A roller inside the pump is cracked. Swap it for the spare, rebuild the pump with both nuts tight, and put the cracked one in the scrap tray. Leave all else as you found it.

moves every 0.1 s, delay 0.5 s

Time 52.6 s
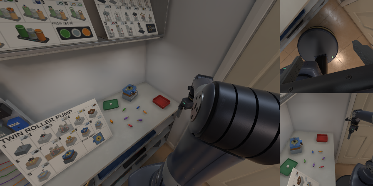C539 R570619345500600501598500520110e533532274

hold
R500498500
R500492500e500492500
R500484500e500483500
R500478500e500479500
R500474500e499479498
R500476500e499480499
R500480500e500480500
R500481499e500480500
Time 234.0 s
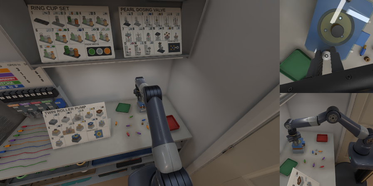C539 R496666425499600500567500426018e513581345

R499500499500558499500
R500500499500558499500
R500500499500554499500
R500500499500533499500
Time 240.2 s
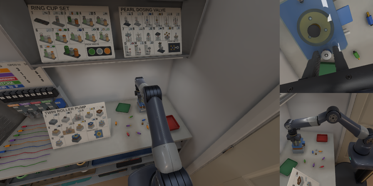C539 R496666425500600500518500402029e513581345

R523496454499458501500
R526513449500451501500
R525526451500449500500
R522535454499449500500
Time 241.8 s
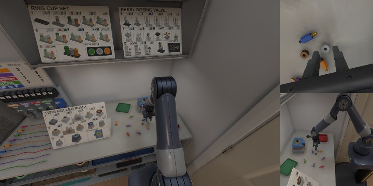C539 R517688382500600500598500522029e523561332

R500514499
R500508499
hold
hold
hold
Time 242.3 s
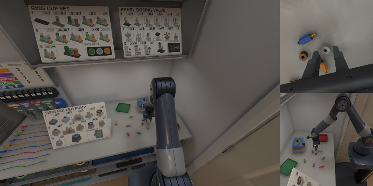C539 R517693382500600499598500521029e522564335

R501499499501500500485
hold
hold
hold
hold
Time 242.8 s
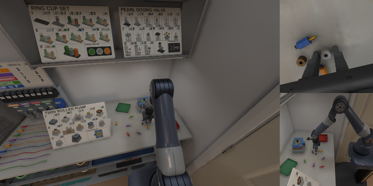C539 R517696382500600500598500521029e522565336

R500499499500500500493
R500491499500500500504
R500475499
R501463504500491501500
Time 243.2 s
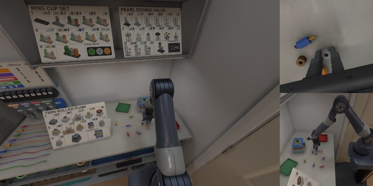C539 R517696382500600500598500521019e522565336

R502458514499475501500
R503461522499461500500
R503468527500453500500
R502473529500450500500
R502475529500450500500
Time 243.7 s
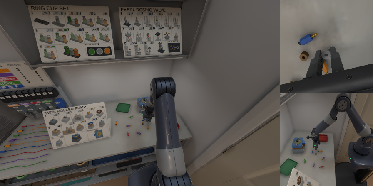C539 R517686383500600501597500526018e523560331

R503476528500450501500
R503476529500449501500
R503478530501449500500
R503480531501449500500
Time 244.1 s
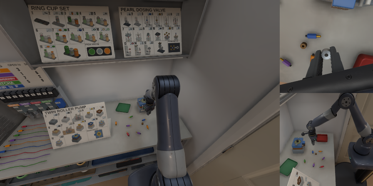C539 R518671394500600500559500581018e524558330

R503485532500450500500
R503488534500449501500
R503492535500450501500
R503497535501451500500
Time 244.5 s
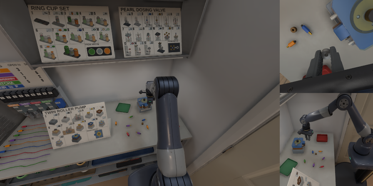C539 R519661407500600500485500599018e525561333

R503504530501458500500
R502513521500472500500
R501513511500485501500
R500506503501494501500
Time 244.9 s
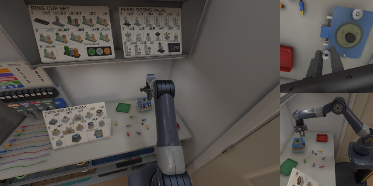C539 R520656422500600499421500561018e525572342

R501500500501499500500
R500499499
hold
hold
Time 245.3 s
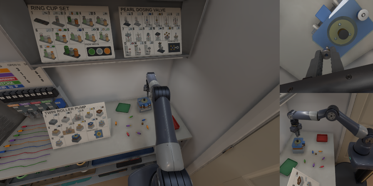C539 R521660432500600499402500520018e525585349

hold
R501501499
R501503499
R501504499
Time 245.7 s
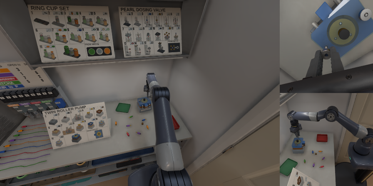C539 R521660432500600500402500519018e525585349

R501503499
R501503499
R500504499
R500504499
R500504499
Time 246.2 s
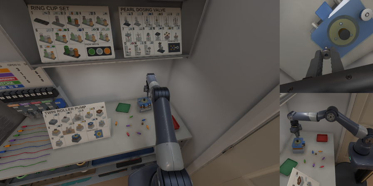C539 R521662432500600500402500519018e525586349

R500504499
R500503499
R500502499
R500501499
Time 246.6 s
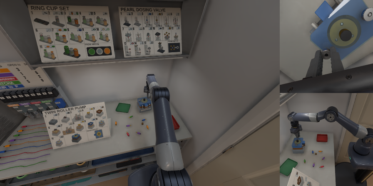C539 R521664432500600500402500519018e525586350

hold
hold
R500501499500525500500
R500501499500549500500
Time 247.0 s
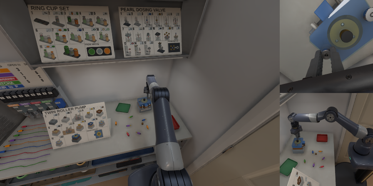C539 R521665433500600500402500519018e525587350

R500501499500558500500
R500501499500558499500
R500501499500559499500
R500501499500559499500
R500500499500559499500
R500500499500559499500
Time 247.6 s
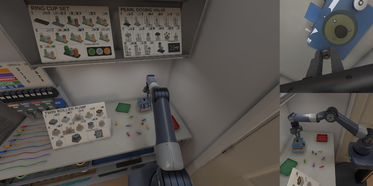C539 R521665433500600500421500561018e525587350

R500500499500559500500
R500500499500559500500
R500500499500559499500
R500500499500559499500
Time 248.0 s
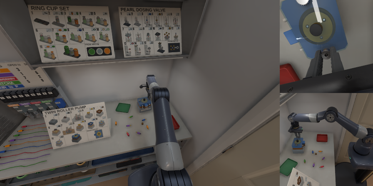C539 R521665433500600500498500600018e525587350

R500500499501559499500
R500500499501559499500
R500500499500559500500
R500500499500558500500
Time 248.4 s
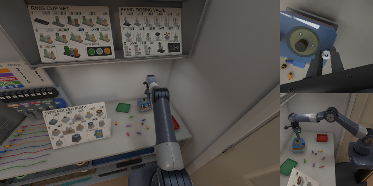C539 R521665433500600500577500564018e525587350

R500500499500558499500
R500500499500558499500
R500500499500559499500
R500500499501559499500
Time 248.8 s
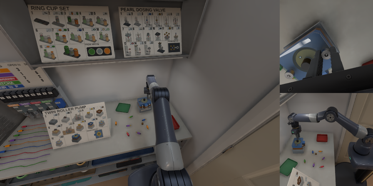C539 R521665433500600500598500480018e525587350

R500500499501558499500
R500500499500559500500
R500500499500559500500
R500500499500558500500
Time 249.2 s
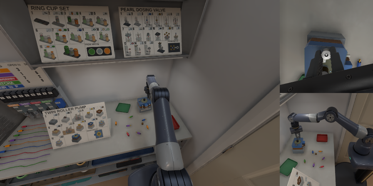C539 R521665433500600500546500411018e525587350

R500500499500559499500
R500500499500554499500
R500500499500534500500
R500500499501512500500
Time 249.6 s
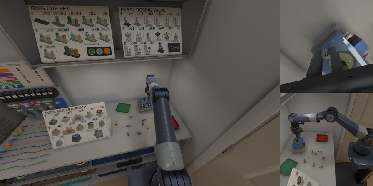C539 R521665432500600500459500409018e525587350

hold
hold
R500500499500475500510
R500500499500450500508
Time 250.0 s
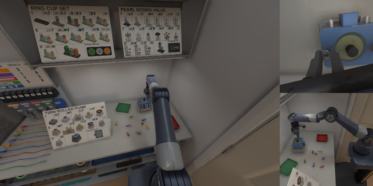C539 R521665432500600500405500467018e525587350

R500499499500442500500
R501498499500442501500
R501499499500441501500
R501499499500441500500
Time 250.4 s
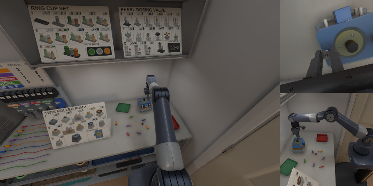C539 R521665432500600500406500467019e525587350

R500499499500442500500
R500499499500441501500
R500499499500442501500
R501499499500442500500
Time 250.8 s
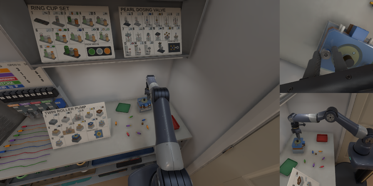C539 R521665432500600500465500406026e525587350

R500499499500442500500
R500500499500442500500
R500500499500442500500
R501499499500441500500
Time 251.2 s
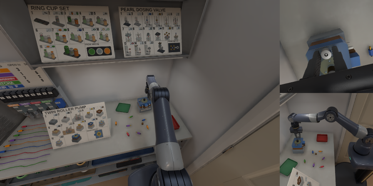C539 R521665432500600500552500414026e525586350

R501498499499442501500
R501499499499441501500
R500500499500441500500
R500499499500442500500
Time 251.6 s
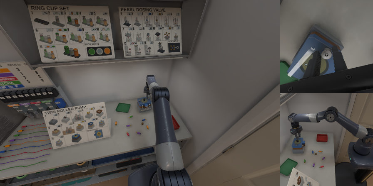C539 R521666432500600500599500486026e525586350

R500499499500441500500
R501500499500441501500
R500499499500442501500
R500499499500442500500
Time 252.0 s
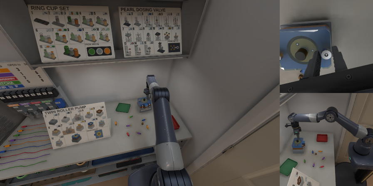C539 R521666432500600500573500568026e525587350

R500499499500442500500
R501499499500442501500
R501499499500441501500
R500499499500446500500
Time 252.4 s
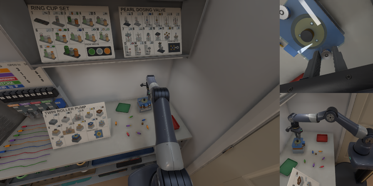C539 R521665432500600500492500600026e525587350

R500499499500467500500
hold
R501500499500498500500
hold
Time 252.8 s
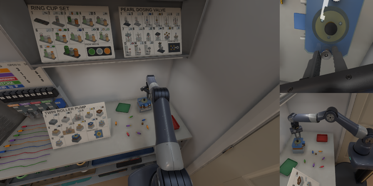C539 R521665432500600500417500557026e525587350

R500499499
R500499499501505500485
R500499499501525500500
R500499499500547500500
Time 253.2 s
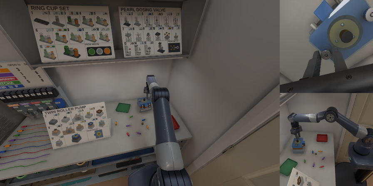C539 R521665432500600500402500519026e525587350

R500499499500557500500
R500499499500558500500
R500499499500558500500
R500499499500558499500
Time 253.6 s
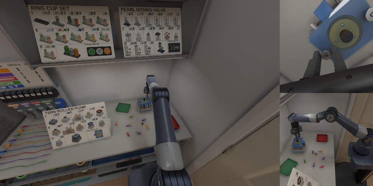C539 R521666432500600500404500527020e525586350

R500499499500559499500
R500499499500558499500
R500499499500559500500
R500499499500558500500
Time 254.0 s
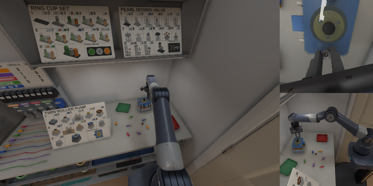C539 R521666432500600500456500590019e525587350

R500499499500558500500
R500499499500558500500
R500499499501559499500
R500499499501559499500
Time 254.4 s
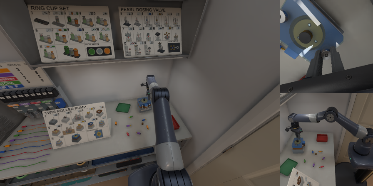C539 R521666432500600500543500590019e525587350

R500499499500559500500
R500499499500558500500
R500499499500559500500
R500499499500558499500
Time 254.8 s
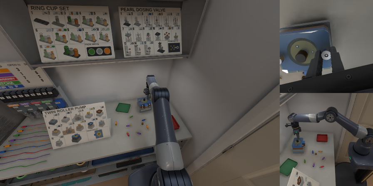C539 R521666432500600500597500524019e525587350

R500499499500559499500
R500499499501559499500
R500499499501558499500
R500499499500559500490
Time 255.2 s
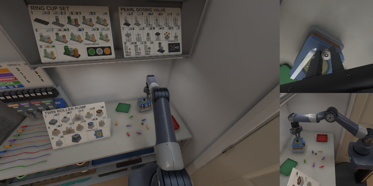C539 R521666432500600500579500439019e525587350

R500499499500558500500
R500499499500558500500
R500499499500558500500
R500499499500555499500
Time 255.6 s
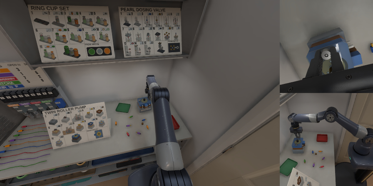C539 R521666432500600500502500400019e525587350

R500499499500534499500
hold
hold
R500499499501500500500
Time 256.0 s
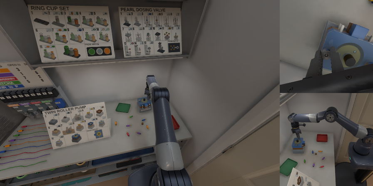C539 R521666432500600500423500436018e525587350

hold
hold
R500499499500475500510
R500499499500450500509
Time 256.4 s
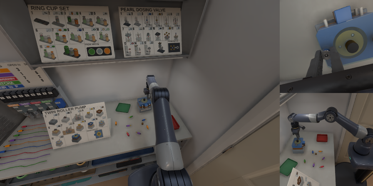C539 R521666432500600500404500472018e525587350

R500499499500443500500
R501499499500442501500
R501499499500441501500
R501499499500441500500
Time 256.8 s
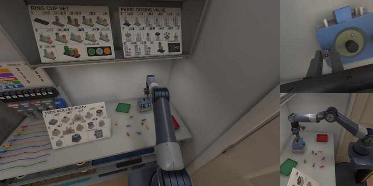C539 R521666432500600500406500467018e525587350

R500499499500441500500
R500500499500441501500
R500500499500442501500
R501499499500441500500
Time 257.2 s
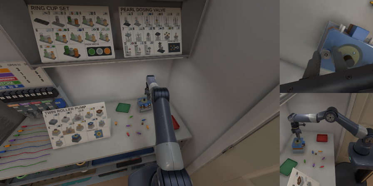C539 R521666432500600500464500407027e525587350

R500499499500441500500
R500499499500442500500
R500499499499442500500
R501499499499441500500
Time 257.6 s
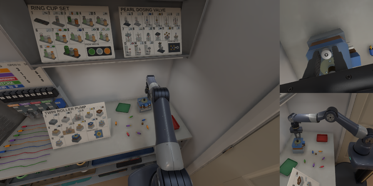C539 R521666432500600500551500414027e525587350

R501500499500442501500
R501499499500441501500
R500499499500442500500
R500499499500441500500
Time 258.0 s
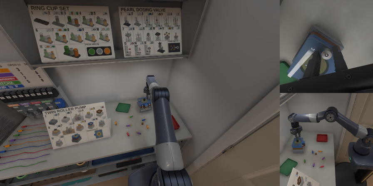C539 R521666432500600500599500485027e525587350

R500499499500441500500
R500499499500442501500
R500499499500442501500
R501499499500442500500
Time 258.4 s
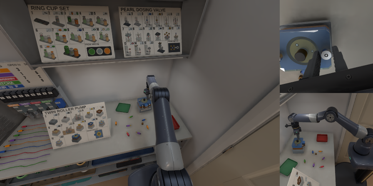C539 R521666432500600500574500568027e525587350

R501499499500442500500
R500499499500441500500
R500499499500442501500
R500499499500446501500
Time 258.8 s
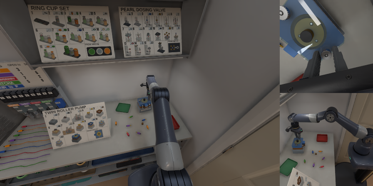C539 R521666432500600500493500600027e525587350

R501500499500467500500
R501499499500489500500
R500499499
hold
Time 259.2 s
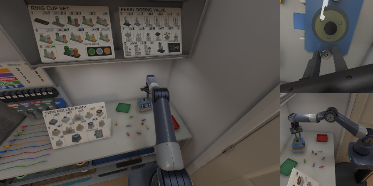C539 R521666432500600500418500557027e525587350

hold
hold
R500499499500525500485
R500499499500549499500
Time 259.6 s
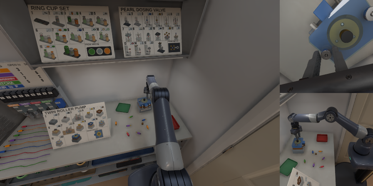C539 R521666432500600500402500520027e525587350

R501499499501557499500
R500499499501558500500
R500499499500558500500
R500499499500558500500
R500499499500559499490
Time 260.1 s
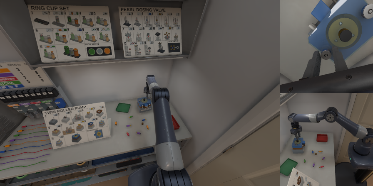C539 R521666432500600500411500545020e525587350

R500499499500558499500
R500499499500558499500
R500499499500559500500
R500499499500559499500
